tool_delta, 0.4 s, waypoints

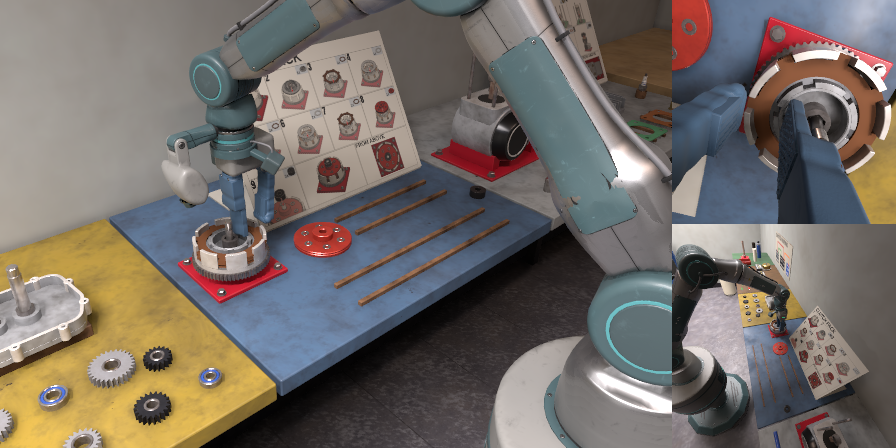R -144 510 824, 2 100 2, -73 3 -68, 31. Base. Camera 584, 1 52 85, 100 -1 0

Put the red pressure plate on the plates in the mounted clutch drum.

R500498463500500500500
